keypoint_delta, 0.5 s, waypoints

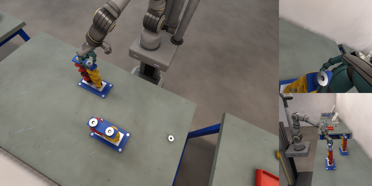R -197 489 375, 1 100 0, -97 1 -26, 16, tips 7 20 104, 23 59 105, 5 38 53. Base. Camera 1502, 7 90 42, 100 -8 0

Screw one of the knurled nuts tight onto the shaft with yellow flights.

R500500501498500526499499469t505489501i491511501m500499509 B500500500
